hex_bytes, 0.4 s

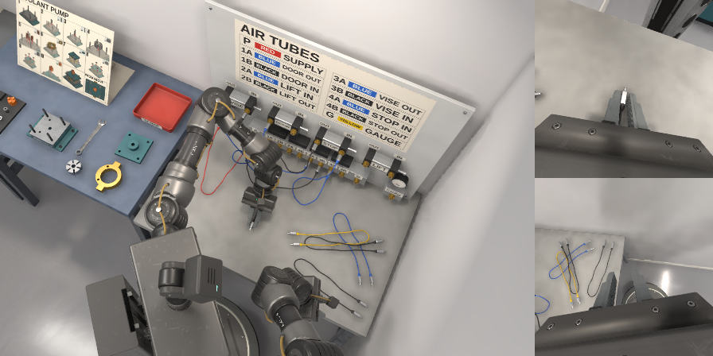R 213 1413 297, 47 88 -6, -12 0 -99, 28. L 24 1676 647, -23 78 -59, -93 0 36, 13. Base. Camera 1692, 4 90 44, 100 -5 0

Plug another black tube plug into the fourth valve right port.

800800800800800800BF08018017B3800800800FFF800800800
